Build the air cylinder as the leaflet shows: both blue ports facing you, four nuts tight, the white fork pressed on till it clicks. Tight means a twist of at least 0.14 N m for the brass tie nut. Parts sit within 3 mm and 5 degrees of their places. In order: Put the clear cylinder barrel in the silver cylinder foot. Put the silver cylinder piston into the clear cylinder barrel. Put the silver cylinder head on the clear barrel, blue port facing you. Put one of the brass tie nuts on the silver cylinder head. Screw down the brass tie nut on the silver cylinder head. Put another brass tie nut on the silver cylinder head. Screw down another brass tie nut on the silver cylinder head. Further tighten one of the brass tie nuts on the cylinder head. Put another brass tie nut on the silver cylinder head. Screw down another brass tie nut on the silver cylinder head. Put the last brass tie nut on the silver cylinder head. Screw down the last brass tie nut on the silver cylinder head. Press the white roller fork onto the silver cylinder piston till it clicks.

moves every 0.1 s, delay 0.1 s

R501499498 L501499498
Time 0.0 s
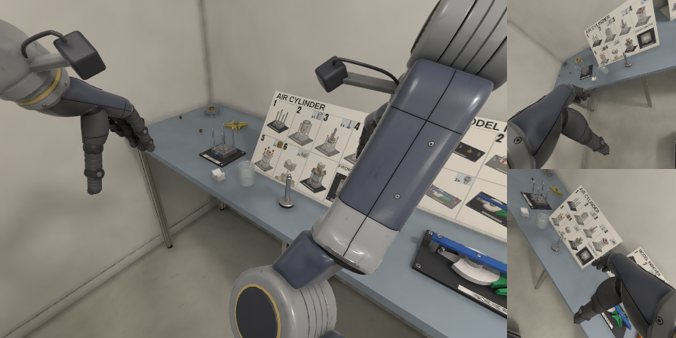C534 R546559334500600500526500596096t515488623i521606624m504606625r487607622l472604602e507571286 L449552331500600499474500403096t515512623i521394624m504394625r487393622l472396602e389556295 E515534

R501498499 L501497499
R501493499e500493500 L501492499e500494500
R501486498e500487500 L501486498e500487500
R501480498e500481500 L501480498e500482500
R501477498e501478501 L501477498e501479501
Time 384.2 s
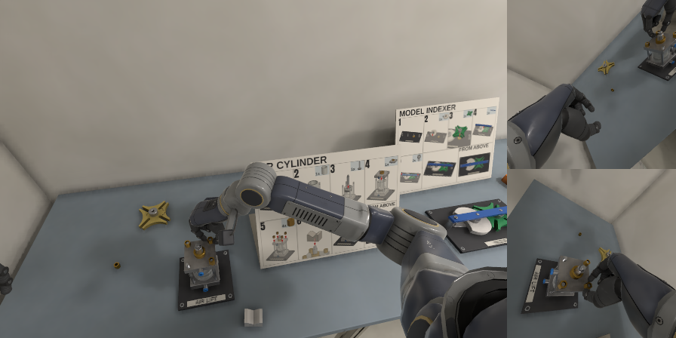C542 R472636337499600500404499527006t515532625i516562625m506543574r490540566l478539559e572602315 L392610291500600500496500400012t515472624i515434625m507456574r490460566l479461560e380570188 E482542

R501499499500505500500t500506498i500494498m500500499
R500500499500511501500t501516494i502485494m500500497r500500497l501501498
R501500499500518500500t502522491i504480491
R501499499500526500500t503523491m500500497l501501497e493507498
R501499499500533500500t504526488i504477489m500500497r500500497
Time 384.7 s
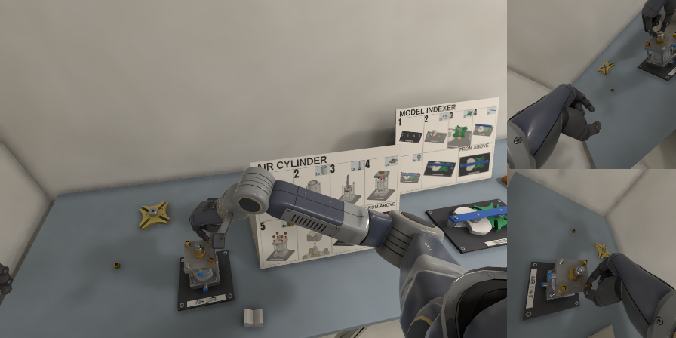C542 R472637337500600500409500542000t515535624i516558624m506543572r491540564l479539557e571604314 L392610291500600500496500400012t515472624i515434625m507456574r490460566l479461560e380570188 E482542

R500499499500538500500t505526488m500500497l500500498
R500499499500541500500t506526489i502476489m500500497r500500497l500500498
R500499499501542500500m500500497r500500497l500500498e465507504
R500499499501535500500t508524490i502477490m500500497l500501498
R501499499500519500500t508523491i502480491m500500497r499501497l500501498
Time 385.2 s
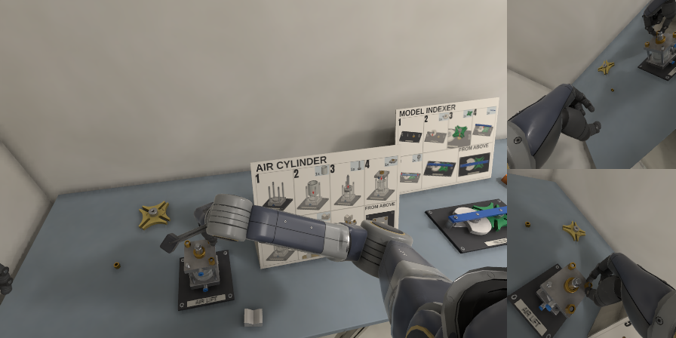C542 R472637337499600500459500591000t512537623i518558625m506543568r491540560l479540554e559610314 L392610291500600500496500400012t515472624i515434625m507456574r490460566l479461560e380570188 E482542

R501499499500506499500t508521492i502482492m500500497l500501498
Rt507518493i502484493
Rt506517494i502486494m500501498r500501499l500501499
Rt503510497i501491497
R501499499500499500500t499502500i500498500m500500501r500500501l500500501
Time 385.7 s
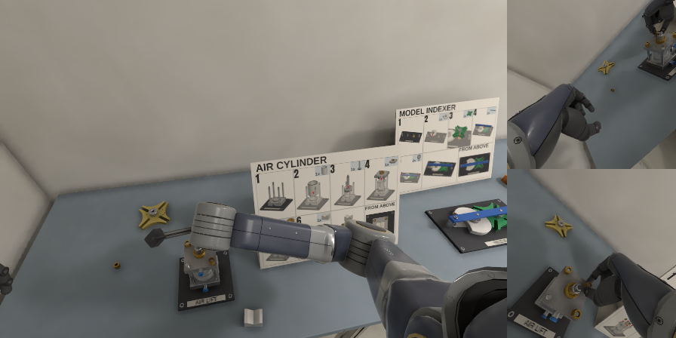C542 R472637337500600500475500597000t516536624i516558625m506544564r490541557l478541552e554610315 L392610291500600500496500400012t515472624i515434625m507456574r490460566l479461560e380570188 E482542

R500499500500492500500t498499500i500501500r500499501l500499501
R501500500500475500500t499498500i501502500
R501500499500461500500t500497499i501503499e536491499
R502499499500455500500t500497500i500503500
R502499500500454501500t500497500
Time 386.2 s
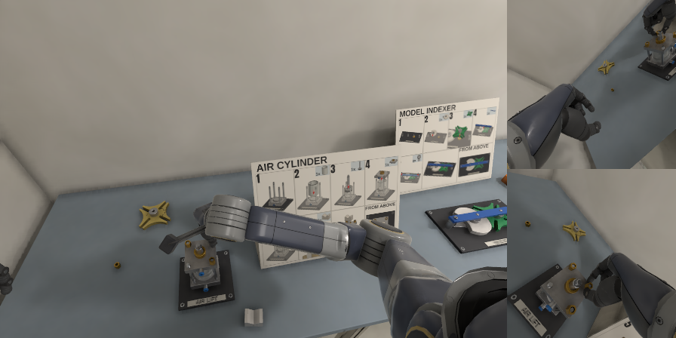C542 R472637337501600500445500583005t514533624i517561625m506544565r490541558l478541553e562608315 L392611291500600501496501400012t515472624i515434625m507456574r490460566l479461560e381570188 E482542

R502500500499454501500t500497500m500500501r500500501l501500501
R502499500499461501500i499501500m500500505r500500502l501498503
R501499500500478501500
Ri499501500r500501504l501498503
Rm500500502r500500504l500500502
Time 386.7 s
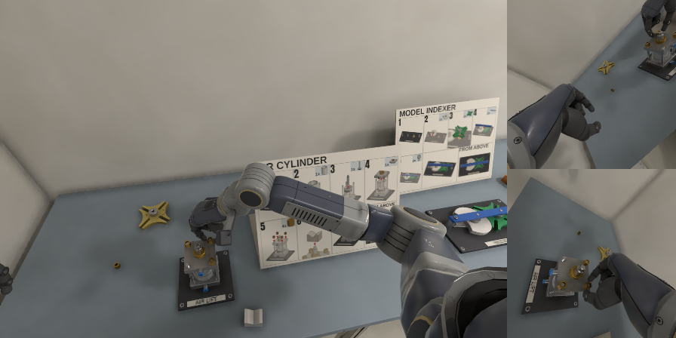C542 R472637337500600500404500527010t514529624i516564625m507543569r490540560l479539555e572601316 L392611291500600500496500400012t515472624i515434625m507456574r490460566l479461560e380570188 E482542

Rm500500502r500500504l500500502
R501499499t501504501i500497501m500500505r500499504l500501503
Rr500500503l500500503
R501499499500501500500i501495500
R501500499500502500500t500502499
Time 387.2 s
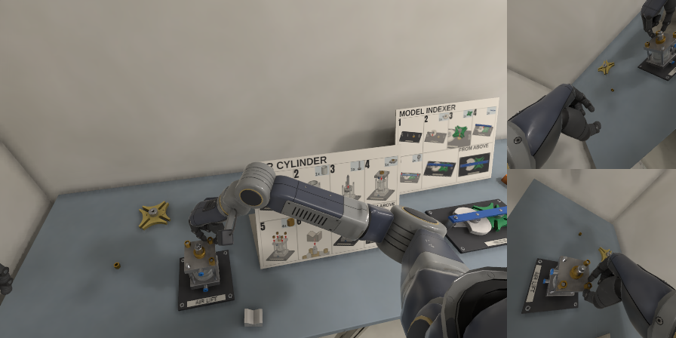C542 R472637337500600500404500527007t515531625i515563626m507543574r490540566l479539559e572601316 L392610291500600500496500400012t515472624i515434625m507456574r490460566l479461560e380570188 E482542

R501500499500504500500t501511497i502488497m500500498r500500499l500500499e501498501
R501499499500509500500t502519493i503481493m500500497r500500497l501500497
R501499499500515500500t503526490i504475489
R501500499500522500500t503523491i504478490m500500497r500500497l501501497
R501499499500528500500t503521492i503480491m500500497r500500497l501501497
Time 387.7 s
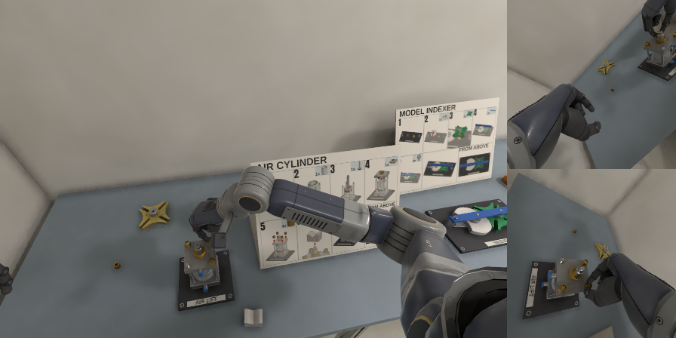C542 R472637337500600500408500540000t514535624i517557625m507543572r490540564l479539557e572602315 L392611291500600500496500400012t515472624i515434625m507456574r490460566l479461560e380570188 E482542

R501499499500532500500t504518493i503482492m500500497
R501499499500534500500t503516495i503484494m500500497r500500497l500500498
R501499499500534500500t503514495i502486494m500500497r500500497l500500498e475507503
R501499499501529500500t503513496i501487495m500500497l500500498
R501499499501516500500t503512496i501488495m500500497r500501497l500501498
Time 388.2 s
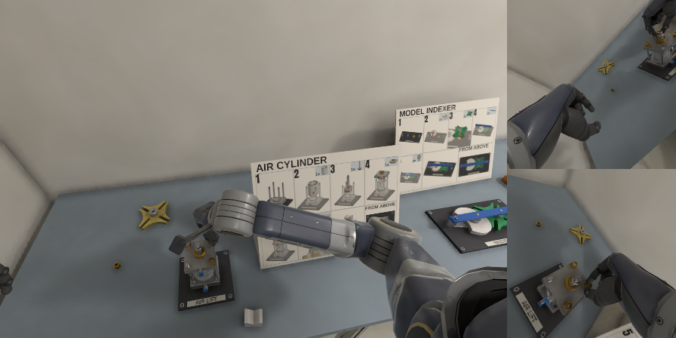C542 R472637337500600500446500584000t514535624i517558625m507544568r490540560l479540554e562608314 L392611291500600500496500400012t515472624i515434625m507456574r490460566l479461560e380570188 E482542

Ri502488496m500500497
Ri502489496l500501499
Ri502488496m500501498r499501499l500501499
hold
Rt503511497i502488496
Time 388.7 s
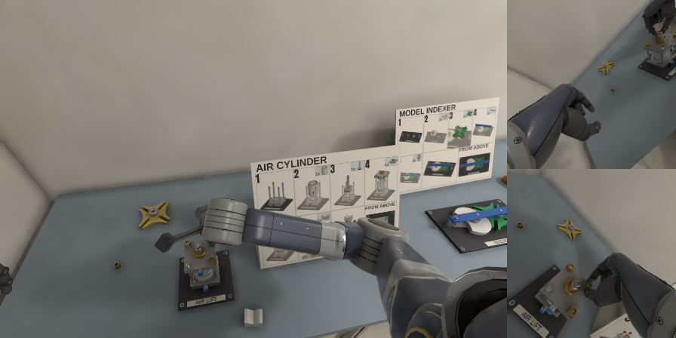C542 R472637337500600500459499591001t514535624i516558625m507544564r490541557l479541552e559609315 L392610291500600500496500400012t515472624i515434625m507456574r490460566l479461560e380570188 E482542

Rt501505499i501495499
R501500499500499500500t500499500i500501500m500499501r501499500
R501500499500485500500t500498500i500502500
R501500499499466500500t500497500i499503500
R502499499500456500500t500496500i499504500e531484501
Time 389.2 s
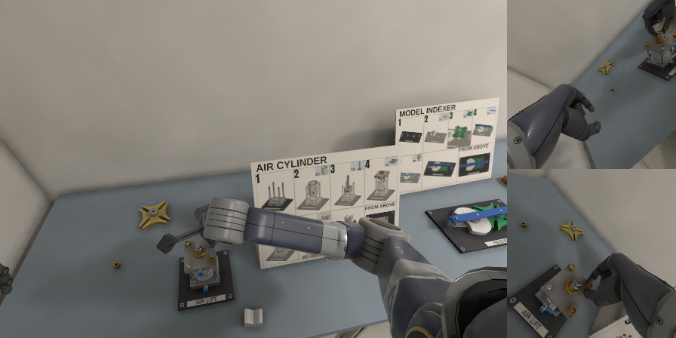C542 R472637337500600500450500587004t514533624i516560626m507544564r491541557l478541551e561608315 L392611291500600500496501400012t515472624i515434625m507456574r490460566l479461560e380570188 E482542

R502499500500453500500
R502499500500453500500r500500501l500499501
R501500500500454501500i500502500m500500501
R500499500500467502500
R500499499499485501500m500500502r500500502l500500502
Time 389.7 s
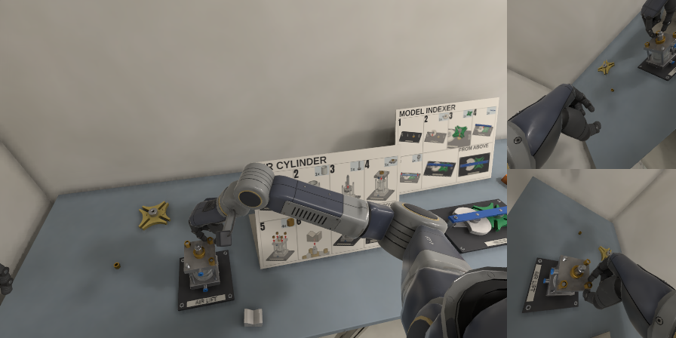C542 R472637337501600501402501520009t514530624i515563626m507544564r491541557l478541552e572599317 L392611291500600501496501400012t515472624i515434625m507456574r490460566l479461560e380570188 E482542

Rm500501503l501498502
Rt501499500m500500504r499501504l501499505
Rt501501500i500498500m499499506r499499505
Rt501505500i500494500m499499507r499499506l500500505
Rt500505500
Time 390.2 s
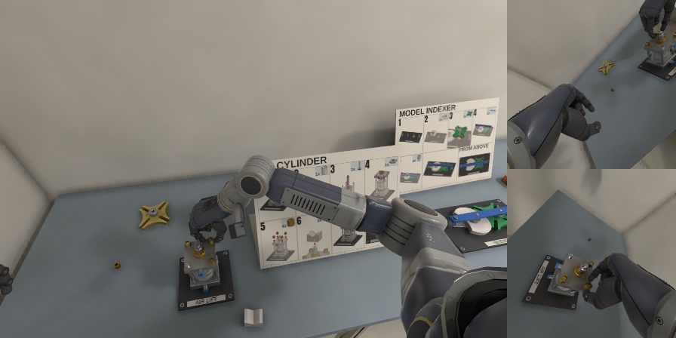C542 R472637337500600500400500506010t515529624i515565626m507544569r490541562l479539556e572598318 L392611291500600501496501400012t515472624i515434625m507456574r490460566l479461560e380570188 E482542

R501500499500501500500t500504500i500495500
R501499499500503500500t500503499i501495498
R501499499500506500500t501511497i502488496m500500498r500501498l500500499
R501500499500510500500t502518493i503481492m500500497r500500497l501500497
R501500499501517500500t503521492i504480491
